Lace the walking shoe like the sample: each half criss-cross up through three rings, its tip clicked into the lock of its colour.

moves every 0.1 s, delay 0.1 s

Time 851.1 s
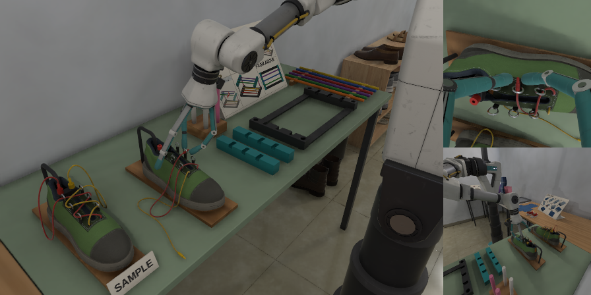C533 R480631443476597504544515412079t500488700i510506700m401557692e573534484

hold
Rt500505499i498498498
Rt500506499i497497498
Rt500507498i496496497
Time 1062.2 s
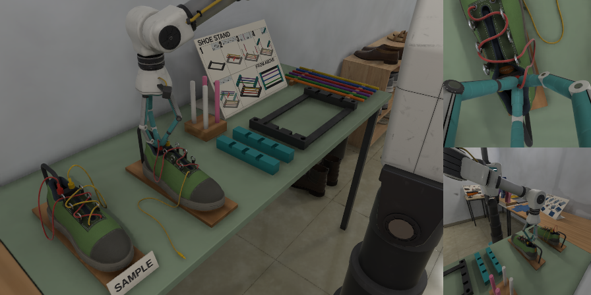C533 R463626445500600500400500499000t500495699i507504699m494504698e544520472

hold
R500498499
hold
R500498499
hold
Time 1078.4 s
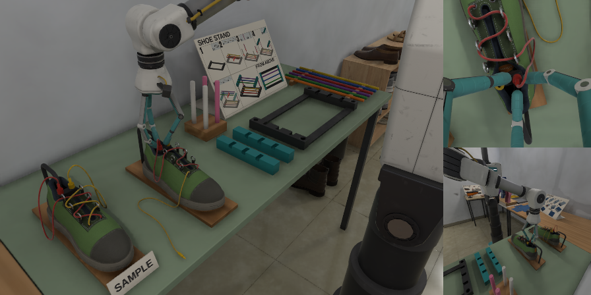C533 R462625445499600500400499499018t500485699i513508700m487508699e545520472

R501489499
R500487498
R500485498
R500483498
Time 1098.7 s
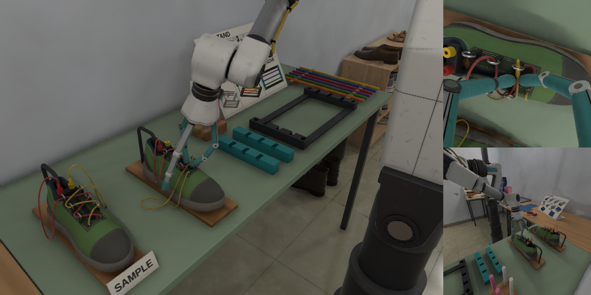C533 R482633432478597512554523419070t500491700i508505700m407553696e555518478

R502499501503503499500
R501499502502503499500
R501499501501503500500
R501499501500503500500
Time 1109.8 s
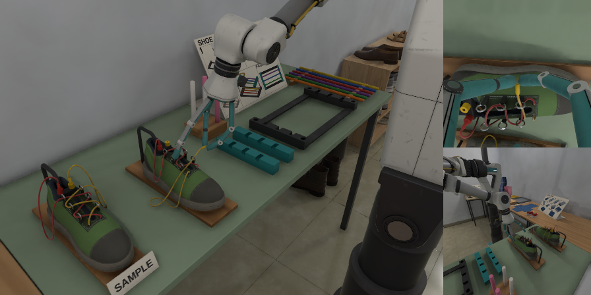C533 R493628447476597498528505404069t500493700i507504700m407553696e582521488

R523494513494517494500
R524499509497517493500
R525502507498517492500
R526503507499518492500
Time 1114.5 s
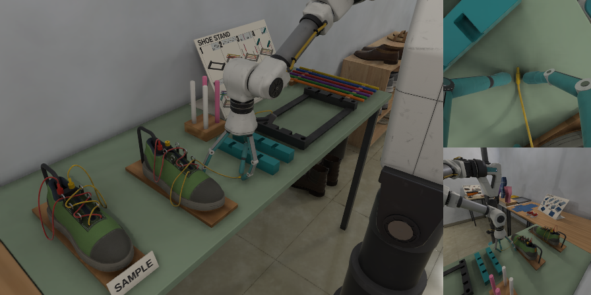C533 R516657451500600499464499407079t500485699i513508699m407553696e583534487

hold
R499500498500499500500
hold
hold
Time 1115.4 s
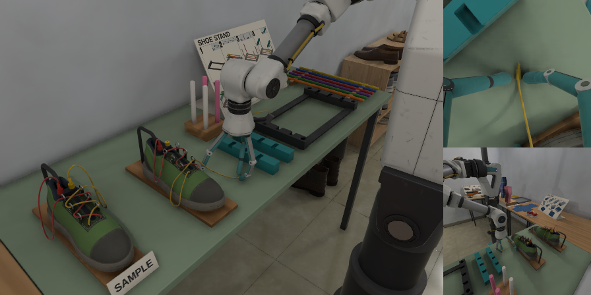C533 R514657451500600499466499406079t500485699i513508699m407553696e582534487

hold
R500500499
hold
Rt500500501
R500499499
Ri500499501
Rt500499501
hold
Ri500500499
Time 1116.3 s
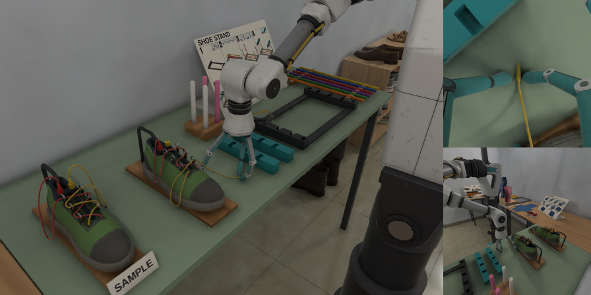C533 R514657451500600499466499406078t500485700i513507699m407553696e582534487

Rt500498500
Rt500498499i500501499
R500499498
R500499499
hold
Rt500501500
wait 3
R501498497
hold
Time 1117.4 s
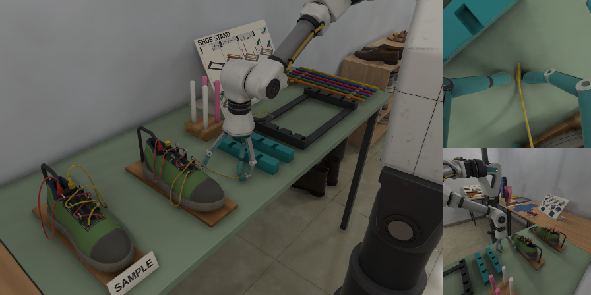C533 R514657451500600499466499406079t500484699i513508699m407553696e582534487

hold
R500499498
R500500498
hold
R500500499
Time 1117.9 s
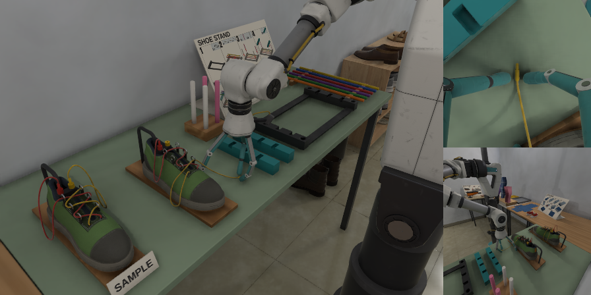C533 R514657451500600499466499406079t500484699i513508699m407553696e582535487

hold
Rt500501501
R500500498
R500499499t500501501
Rt500501501
hold
R500500498t500500499
hold
Rt500498498
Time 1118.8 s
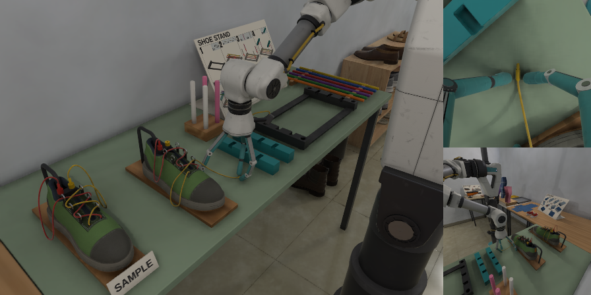C533 R514657451500600499466499406078t500485700i513508699m407553696e582534487

hold
Rt500499500
hold
Rt500501501
R501498499
Rt500502501
Rt500502501
R500499499
Rt500500499
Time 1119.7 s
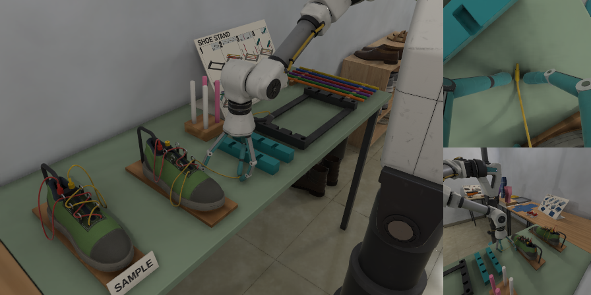C533 R514657451500600499466499406078t500485700i513508699m407553696e582535487

Rt500499499
hold
Rt500506500i494496500
Rt500505500
Rt500506500i494496500
Rt500507499i494496499
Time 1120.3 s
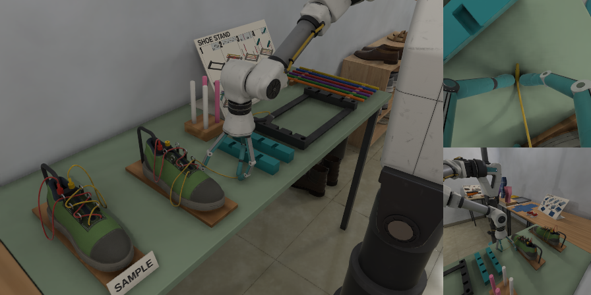C533 R514657451500600499466499406071t500490699i508505699m407553696e582535487

hold
Rt500506499i495497498
Rt500507499i494496497
Rt500507498i492494496
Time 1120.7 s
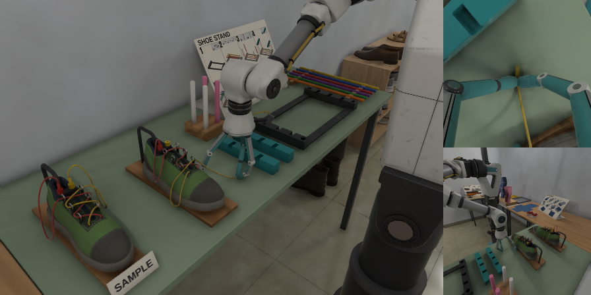C533 R514657451500600499466499406066t500494699i505503699m407553696e582535487

Rt500507498i492493496
Ri492491496
Rt500505498i493490496
hold
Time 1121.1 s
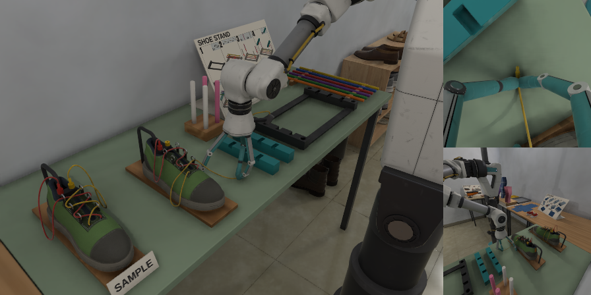C533 R514657451500600499466499406064t500497699i504504699m407553696e582535487

hold
R500498499
R501496499
R501490499
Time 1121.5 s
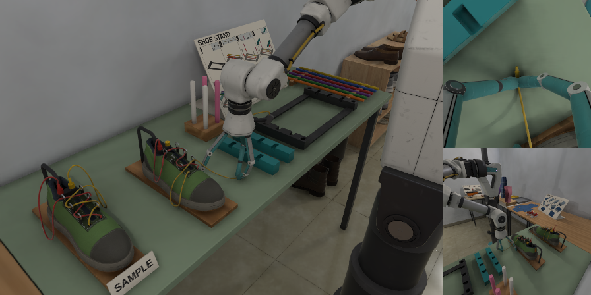C533 R514657451500600499466499406064t500497699i505504699m407553696e582535487

R501483498
R500473499
R499464501500499500500
R498460503501498500500
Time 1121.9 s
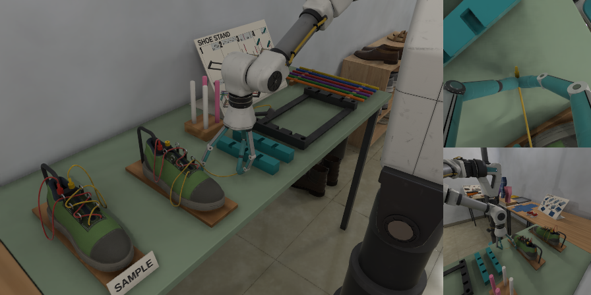C533 R514651451500600499466499406064t500497699i505504699m407553696e584532487

R498459503
R499460504501498500500e510476503
R500459504
R500458505
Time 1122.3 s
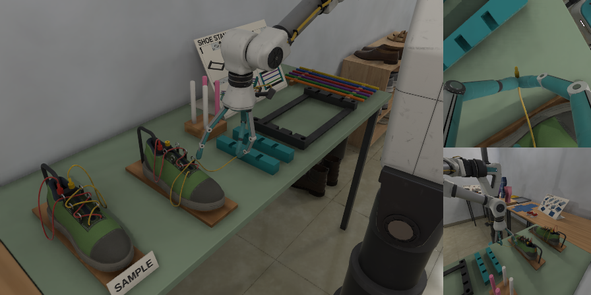C533 R514638453500600500468499405064t500497699i505504699m407553696e587525488

R500458505500500499500
R500457505500501498500
R499457505500502497500
R500457505501502497500
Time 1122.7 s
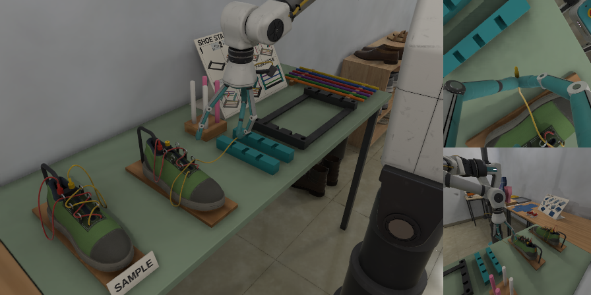C533 R514624455500600500468500405064t500497699i505503699m407553696e590517489

R500458505501503497500e506478499
R501459505501503498500
R500459505500503498500
R500459505500503497500
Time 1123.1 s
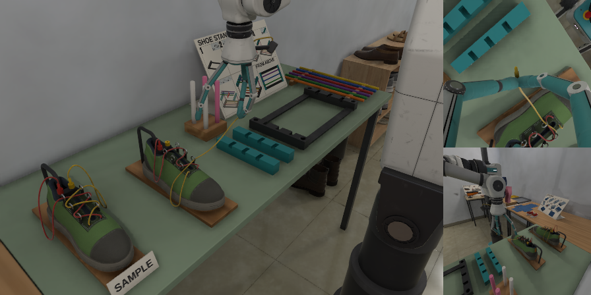C533 R514610457503600500465501406064t500497699i505503699m407553696e592510489

R500459506500503497500
R500459506500503497500e505480498
R500459506500503497500
R500458506501504497500
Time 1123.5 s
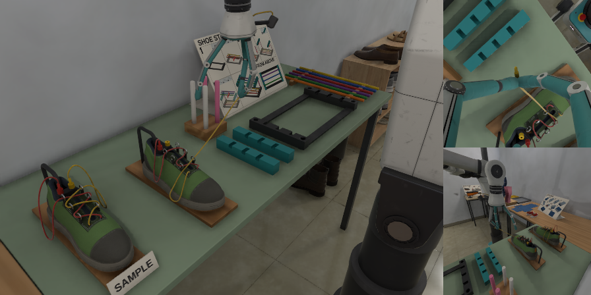C533 R514597460506600500462502408064t500497699i505503699m407553696e594504488

R500458506
R500457506501504498500
R501457506500503498500
R501457506500503497500e504482495
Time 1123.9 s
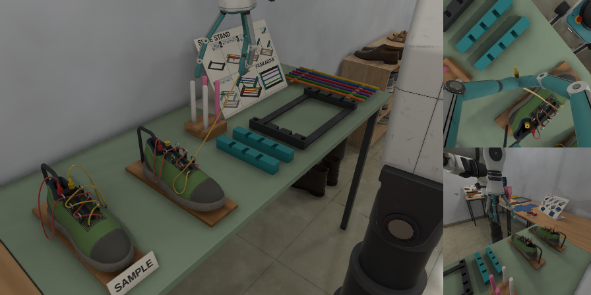C533 R514583462508600500458504409064t500497699i505503699m407553696e595498487

R501458506500503497500
R500457506500503497500
R500457506501503497500
R500458506501503498500
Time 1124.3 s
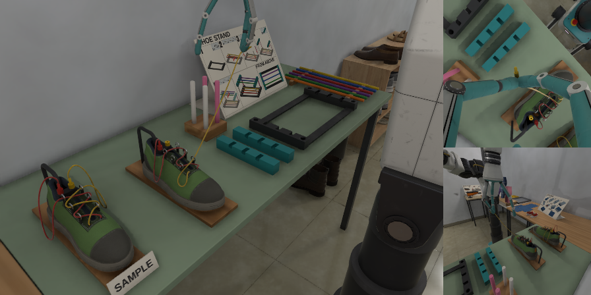C533 R515570465510599500455505411064t500497699i505503699m407553696e596492485

R501460505501503498500e501484495
R501465504500503498500
R501472503500503498500
R501484501
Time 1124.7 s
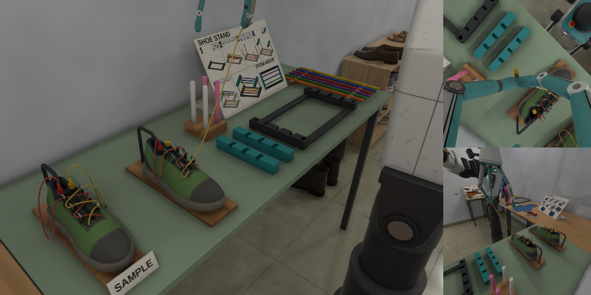C533 R515556467513599500452506413064t500497699i505503699m407553696e595486483

R500492500
hold
R500498498
hold
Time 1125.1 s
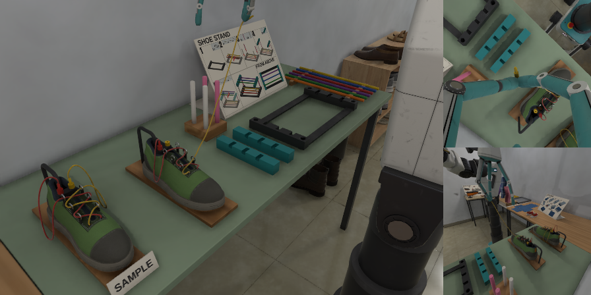C533 R515553468514599500451507413064t500497699i505503699m407553696e595485483

hold
hold
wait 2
R501497499500499499500
R501496500500498499500
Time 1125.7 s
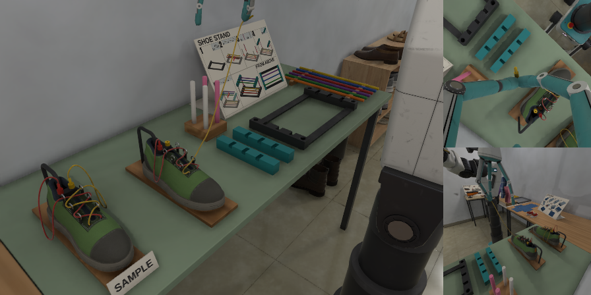C533 R515553468514599500451507413064t500497699i505503699m407553696e595485483

R502493500501496498500
R502491501501495497500
R503490501501494496500
R503490501501494496500
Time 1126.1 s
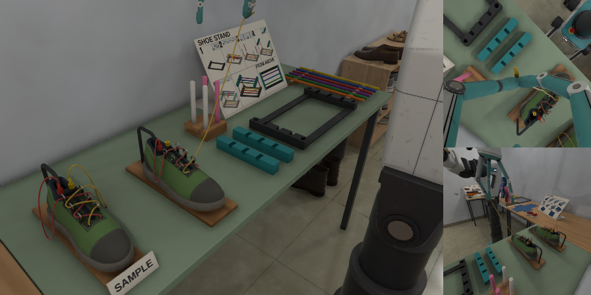C533 R516551469516599501455509411064t500497699i505503699m407553696e594484483

R502491501500495497500
R502492500500496497500
hold
R501497499
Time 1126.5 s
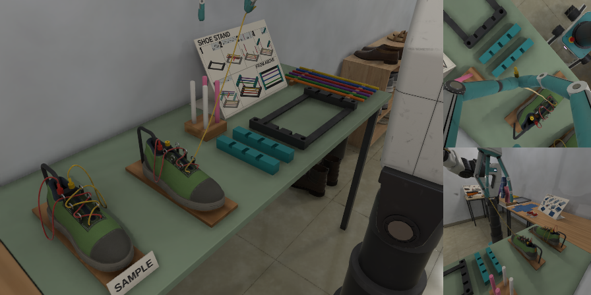C533 R517548470520598502461510409064t500497699i505503699m407553696e592483482

hold
hold
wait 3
R499504498501503501500e503500503
R497510497501507502500
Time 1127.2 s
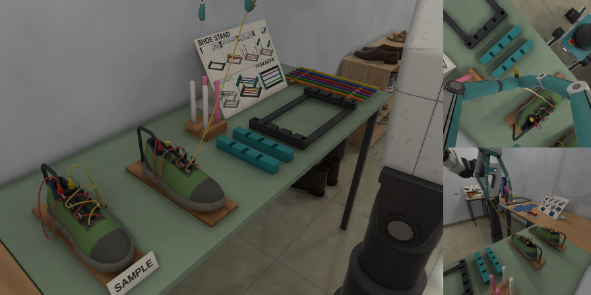C533 R517548470521598502461510408064t500497699i505503699m407553696e592483482

R496518497501513503500
R495525496501518504500
R495528497501520505500
R494530496501521505500
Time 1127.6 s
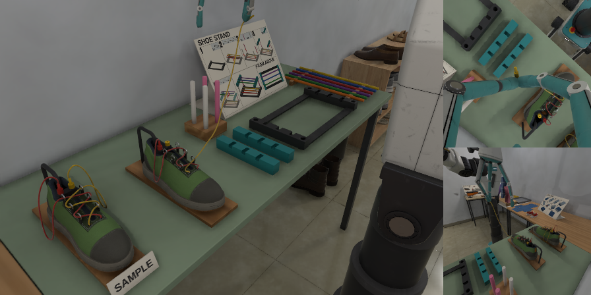C533 R515555469518598501447510416064t500497699i505503699m407553696e592484483

R494529496501521505500e507512504
R494529496501522505500
R495529497501522505500
R495529497501521505500
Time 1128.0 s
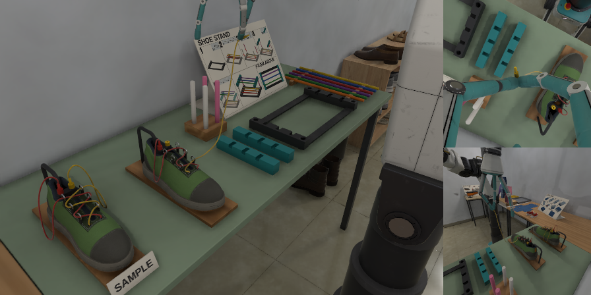C533 R513565468512599498427507432064t500497699i505503699m407553696e594488484

R495528497501521505500
R495527496501521505500
R495523495502522505500e505508503
R494520494502521504500
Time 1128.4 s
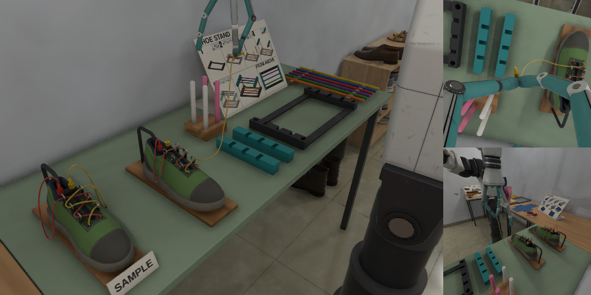C533 R511574468507600497414504449064t500497699i505503699m407553696e595492486

R493518493503521503500
R492518493503521503500
R493517492503522503500
R494516492503522504500
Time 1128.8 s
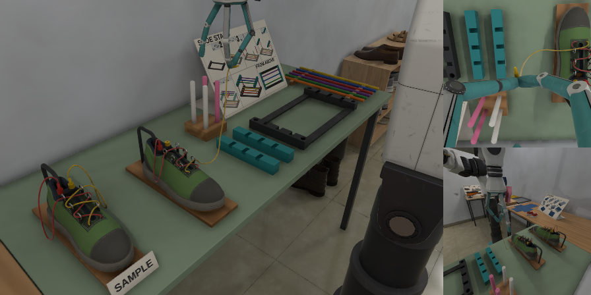C533 R508582466502600499403502476064t500497699i505503699m407553696e594493486

R494516492503522504500
R493517492503521504500e495504500
R492517493502521503500
R493516494502521503500
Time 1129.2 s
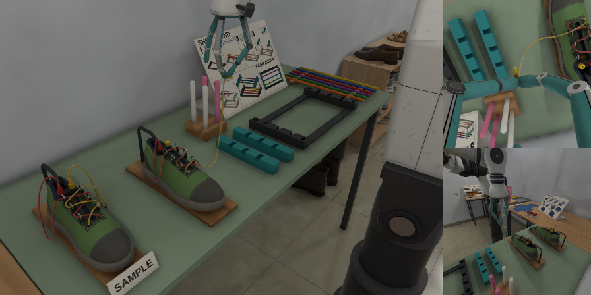C533 R505588464498600503400498501064t500497699i505503699m407553696e593495487

R493516493502521503500
R494517493503521503500
R493517493503522503500
R493516493503522503500
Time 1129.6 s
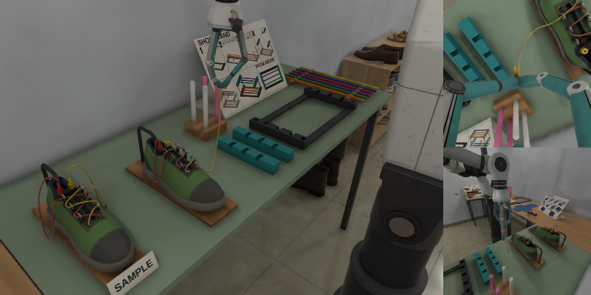C533 R503593463497600505403495522064t500497699i505503699m407553696e589497487

R493516493503522503500
R493516493503521503500e488506499
R491515491504521503500
R490514488504521502500
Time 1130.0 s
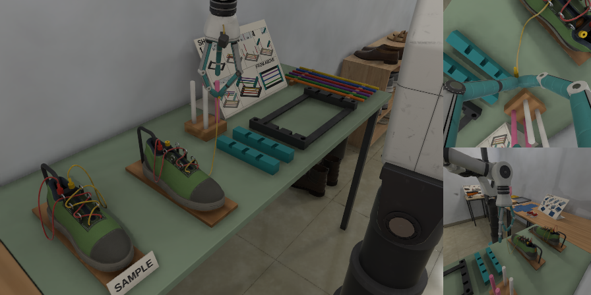C533 R500599462495599510412491546064t500497699i505503699m407553696e585499486

R489513485505521500500
R489512485505521500500
R488512485505521499500
R489512485505522500500
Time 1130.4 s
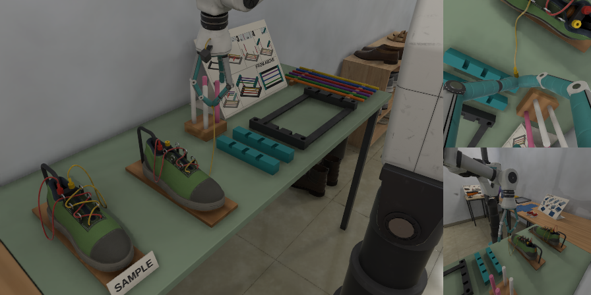C533 R497604458498599516426488566064t500497699i505503699m407553696e576501485

R489512485505522500500e468504490
R489512486505521500500
R488512486505521499500
R488513487505521499500
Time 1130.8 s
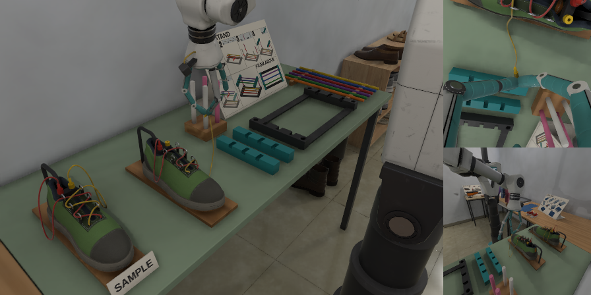C533 R493609454504597522447483583064t500497699i505503699m407553696e564502481

R488513486505521499500
R489512486505521500500
R490510487504518500500
R492508489503514500500
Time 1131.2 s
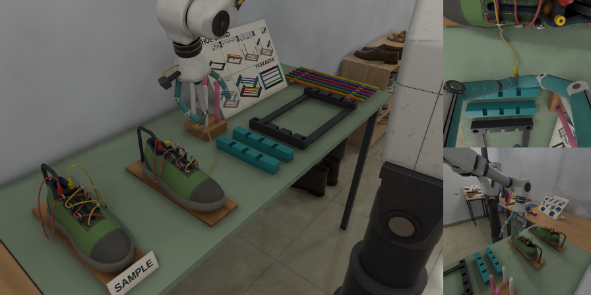C533 R489613450510596525466479592064t500497699i505503699m407553696e553505477

R495504493502508500500
hold
R500499498
hold
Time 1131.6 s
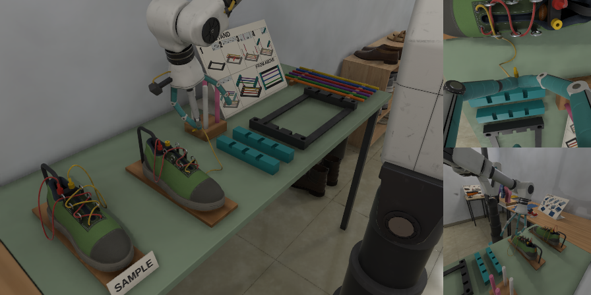C533 R487616448514595526478477595064t500497699i505503699m407553696e548508474

hold
hold
hold
hold
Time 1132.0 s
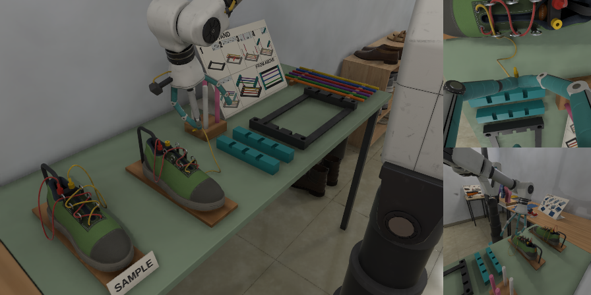C533 R487615448514595527478477595064t500497699i505503699m407553696e548508474

hold
hold
hold
hold
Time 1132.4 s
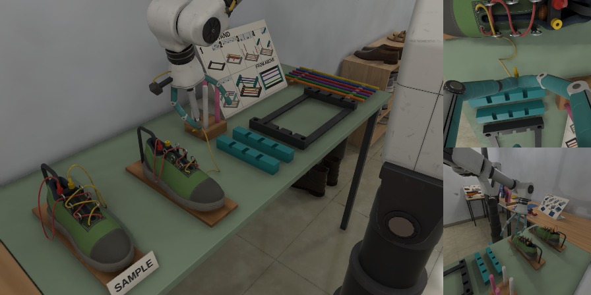C533 R487615448514595526478477595064t500497699i505503699m407553696e548508474

hold
hold
hold
hold
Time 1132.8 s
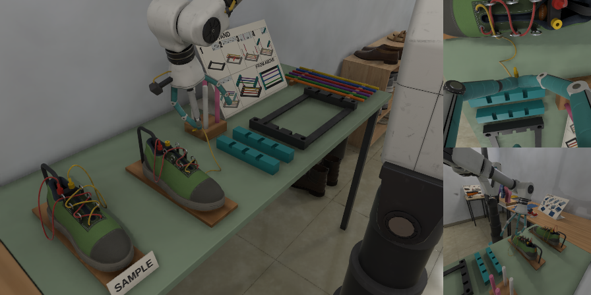C533 R487615448514595526478477595064t500497699i505503699m407553696e548508474

hold
hold
hold
hold
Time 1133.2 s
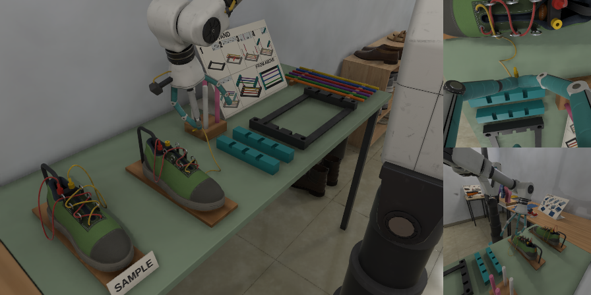C533 R487615448514595526478477595064t500497699i505503699m407553696e548508474

hold
R499501496501502501500
R497502494501504501500e496500497
R495505490502506502500
R493507487503508503500
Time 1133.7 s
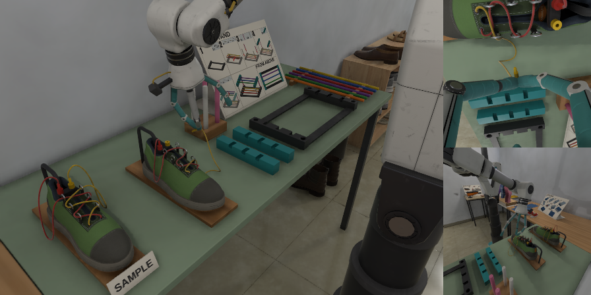C533 R487616448513595527480476595064t500497699i505503699m407553696e548508474

R492508485503509504500
R492509485503510504500
R492509486503509504500
R492510486502507503500
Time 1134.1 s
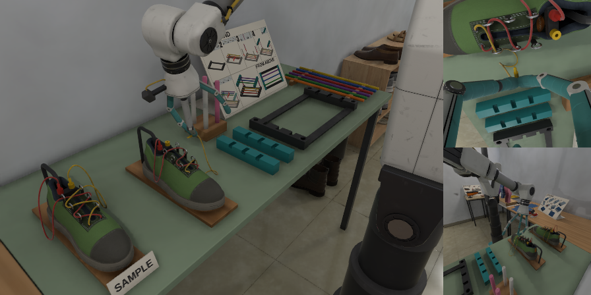C533 R484619444513595528490473596064t500497699i505503699m407553696e543510471

R492512487
R492513488
R493513491
R494513491
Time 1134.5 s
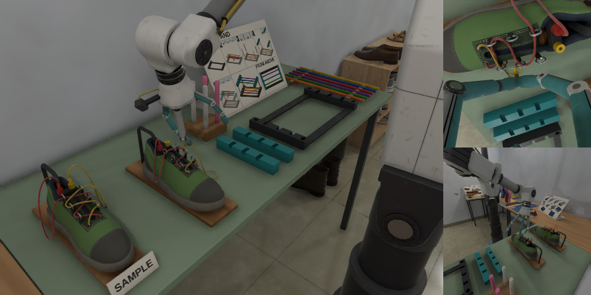C533 R481623440512595529497471596064t500497699i505503699m407553696e539513468

R495512494
R496509496
R496507497
R496505498
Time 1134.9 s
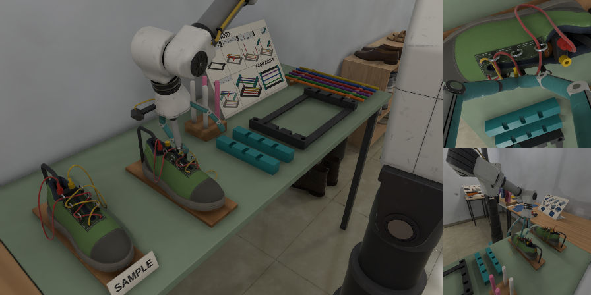C533 R480627438512595529497471596064t500497699i505503699m407553696e537516466

R495503499e496502497
R495502500
hold
hold
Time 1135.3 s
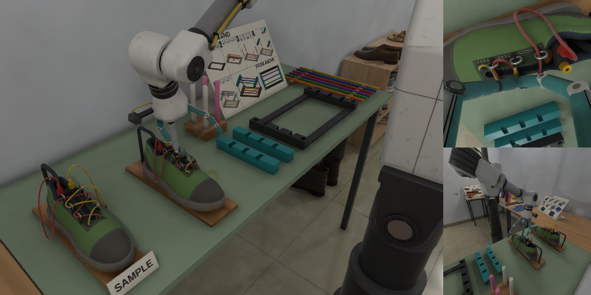C533 R478629438512595529497471596064t500497699i505503699m407553696e535517465

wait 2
R499499498
hold
R498499497
R498499496
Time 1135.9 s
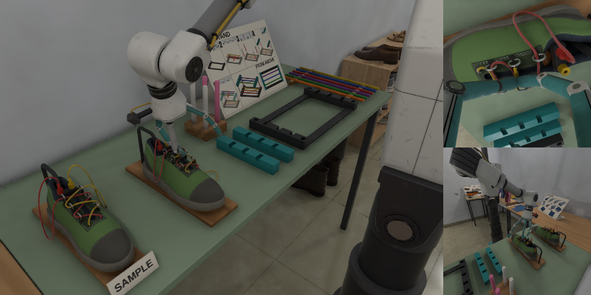C533 R477629438512595529497471596064t500497699i505503699m407553696e535517465

R497499496
R497499496
R497499496
R497499495
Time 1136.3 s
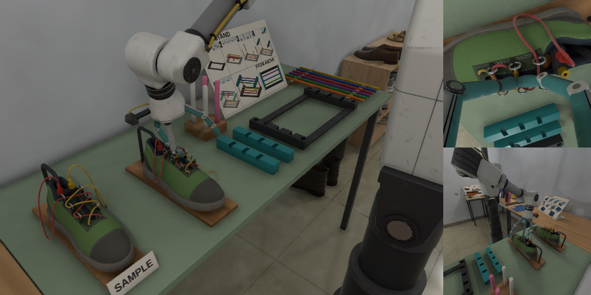C533 R476629437512595529497471596064t500497699i505503699m407553696e534518464

R497499495
R497499496
R497499497
R497498497
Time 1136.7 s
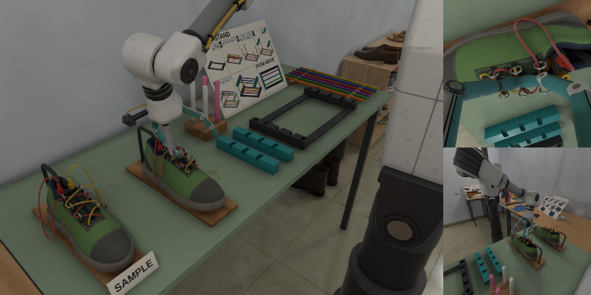C533 R475629436512595529497471596064t500497699i505503699m407553696e533518463

R497498496
R498499496
hold
hold
